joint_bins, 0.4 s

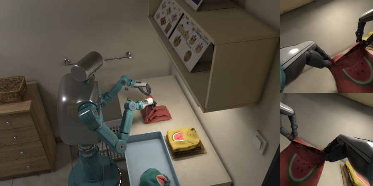R joints 35 12 -43 123 -6 -71 52, 529 -4 160, 46 37 -81, 86 3 50, 1, tips 15 36 126, 22 51 126, 4 52 126. L joints 19 5 -5 130 19 -70 12, 533 139 160, 45 -38 -81, -86 4 -50, 0, tips 15 -38 126, 22 -51 126, 4 -50 126. Torso joints 262. Base. Camera 183 -1434 1378, 14 79 -60, 98 -20 -3

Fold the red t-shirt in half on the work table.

128 128 128 128 128 128 128 0 128 128 128 128 128 128 128 128 128 128 128 128 128 128 128 128 0 128 128 128 128 128 128 128 128 128 128 136 128 128
